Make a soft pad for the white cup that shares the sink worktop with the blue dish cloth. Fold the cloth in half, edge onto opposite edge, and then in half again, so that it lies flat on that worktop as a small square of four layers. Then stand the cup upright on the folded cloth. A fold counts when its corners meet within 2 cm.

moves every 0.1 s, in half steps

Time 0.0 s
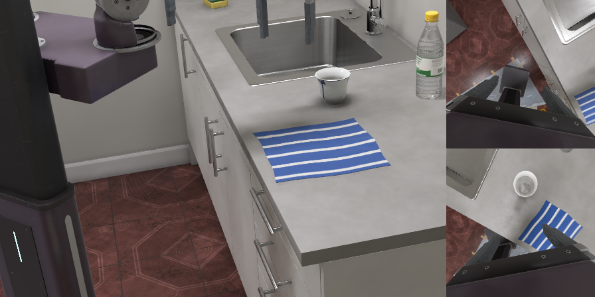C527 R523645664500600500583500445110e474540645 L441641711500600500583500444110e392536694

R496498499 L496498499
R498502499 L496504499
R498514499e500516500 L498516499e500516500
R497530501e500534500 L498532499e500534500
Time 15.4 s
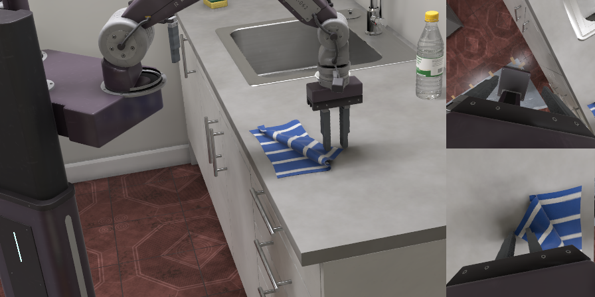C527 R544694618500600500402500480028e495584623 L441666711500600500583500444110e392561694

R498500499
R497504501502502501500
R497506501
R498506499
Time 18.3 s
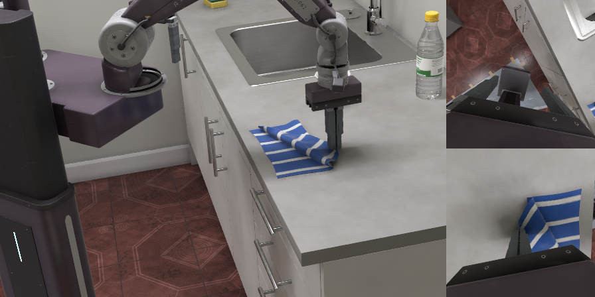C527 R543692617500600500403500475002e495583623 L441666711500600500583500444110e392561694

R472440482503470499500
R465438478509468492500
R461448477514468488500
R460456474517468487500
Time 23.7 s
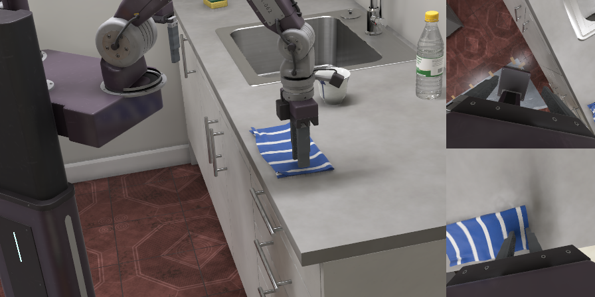C527 R523691599500600499522500402028e485574613 L440666711500600500583500444110e392561694

R499504497
R499508497
R499510497503500499500
R499510497
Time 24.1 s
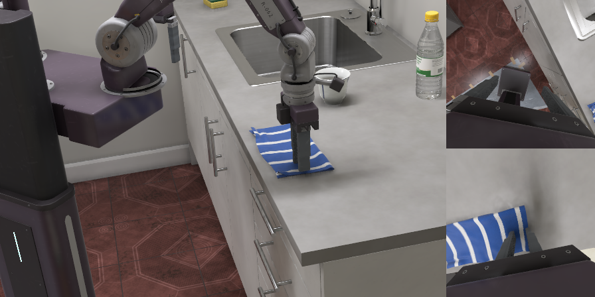C527 R523693598500600501522501402028e486575612 L441666711500600500583500444110e392561694

R499508497
R499508497
R498508499
R497508501
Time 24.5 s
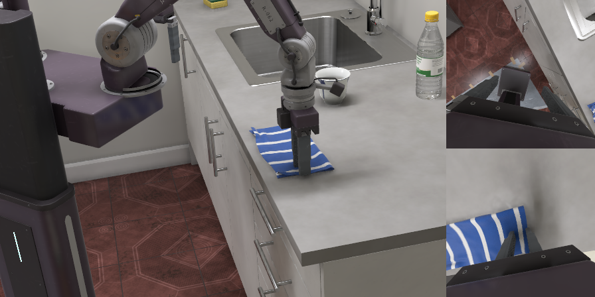C527 R524695598500600501522501402027e487576611 L441666711500600500583500444110e392561694

R497508501
R498498499
hold
hold
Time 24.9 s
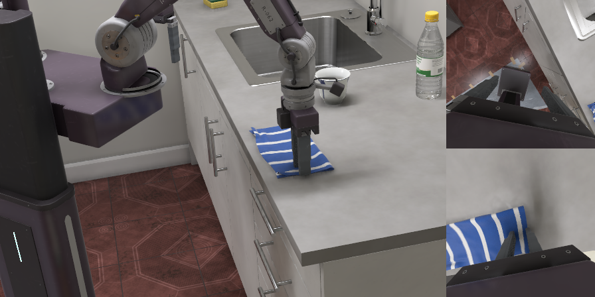C527 R523695598500600500522500402028e487576611 L440666711500600500583500444110e392561694

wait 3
R497500501
R497502501
R497502501500500500492
R497504501
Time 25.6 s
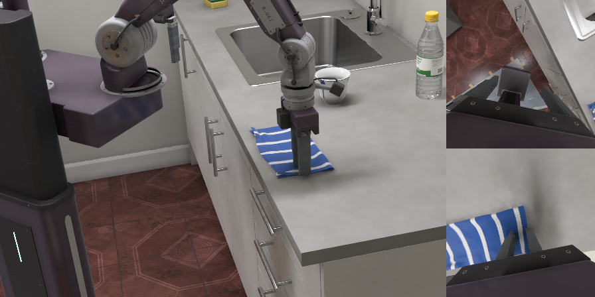C527 R523695598500600500522500402028e487576611 L440666711500600500583500444110e392561694

hold
R497504501500500500492
hold
R499504502500500500495
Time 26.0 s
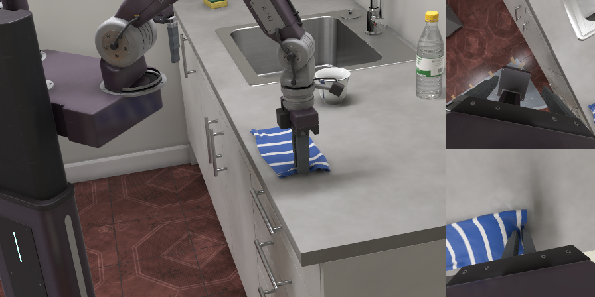C527 R523695598501600500522500402006e487576611 L440666711500600500583500444110e392561694

hold
R497504501500500500497
hold
hold
hold
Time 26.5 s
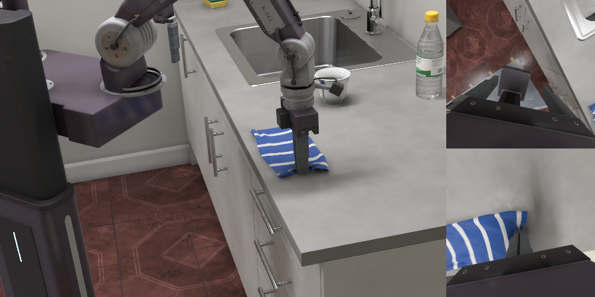C527 R523695598501600500522500402002e487576611 L440666711500600500583500444110e392561694

R499504502502500501497
hold
hold
R498490506
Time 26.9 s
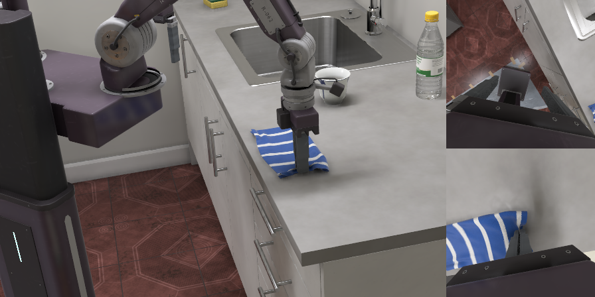C527 R524695598500600501522501402002e487576611 L440666711500600500583500444110e392561694

R497478510
R494456517497502501500
R492434525496502501500
R487424540490500499500
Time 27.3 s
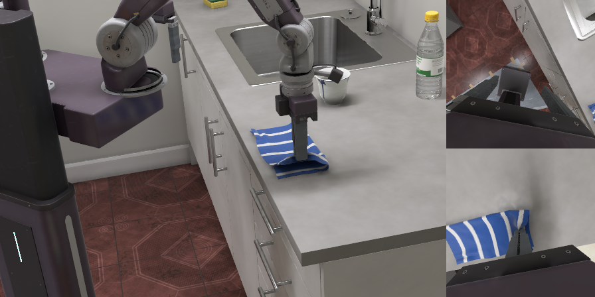C527 R523687601500600499521499402002e482570615 L441666711500600500583500444110e392561694

R485428552482500496500
R483438564476500496500
R483452572472500495500
R481470578470500494500
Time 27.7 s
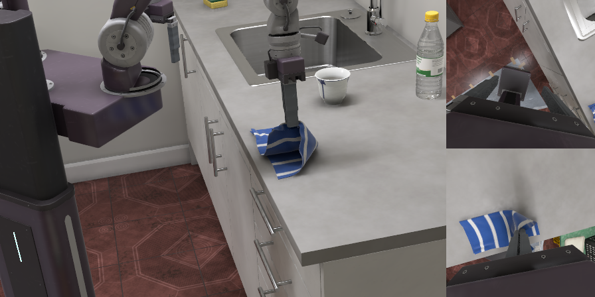C527 R520674613504598483521482404002e472561628 L440666711500600500583500444110e392561694

R480484580468500494500
R480500580467500491500
R479514577467500491500
R481528572467500491500
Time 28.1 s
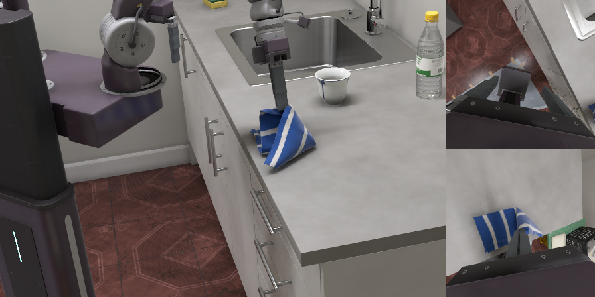C527 R516673630509591459519458411002e471562643 L441666711500600500583500444110e392561694

R484538566467500491500
R486546554469500492500
R488548544471500493500
R487546532473500493500
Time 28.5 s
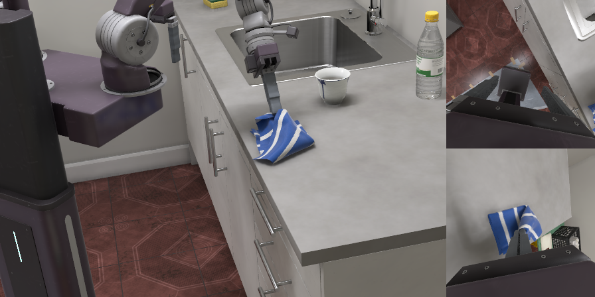C527 R513682642514578439516437424002e477575663 L441666711500600500583500444110e392561694

R490542524477500493500
R492534516481500494500
R495524509487500496500
R496512505
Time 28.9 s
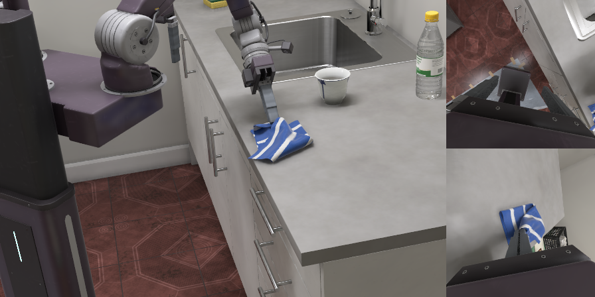C527 R512689646517568428514426434002e479588674 L441666711500600500583500444110e392561694

hold
R496498499
hold
hold
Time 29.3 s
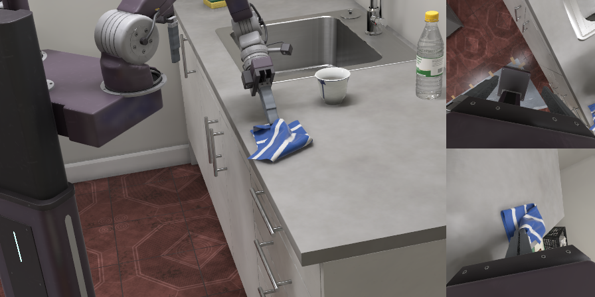C527 R512691646517567428513426434002e479588674 L441666711500600500583500444110e392561694

hold
hold
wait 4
R497500503
R496502505498500499510
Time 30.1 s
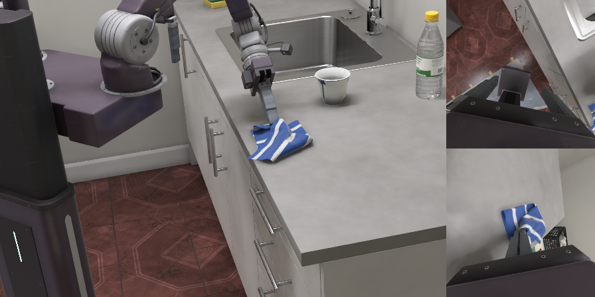C527 R512691647517567428513426434002e479588674 L441666711500600500583500444110e392561694

R497500503498500499508
R496494501500500500511
R496490499
R497488501
